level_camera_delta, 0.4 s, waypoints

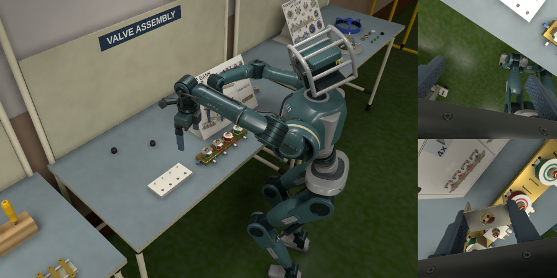R 31 1093 1393, 1 100 0, 99 -1 14, 52. L -72 851 983, 0 100 0, 39 0 92, 110. Base. Camera 2039, 0 66 75, 100 0 0

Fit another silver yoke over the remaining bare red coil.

R558522471500433499495 L500500500 B500500500
